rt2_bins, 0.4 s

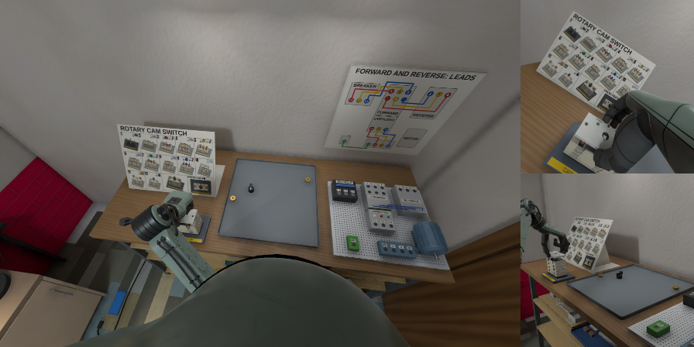R 397 380 115, 3 10 -99, 100 9 3, 51, tips 19 22 148, 31 92 150, 8 92 149, -13 52 68. Base. Camera 103 16 833, 60 13 -79, 21 -98 0

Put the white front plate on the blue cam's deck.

0 128 128 125 128 128 128 175 128 128 128 128 128 128 128 128 128 128 128 128 128 128 128
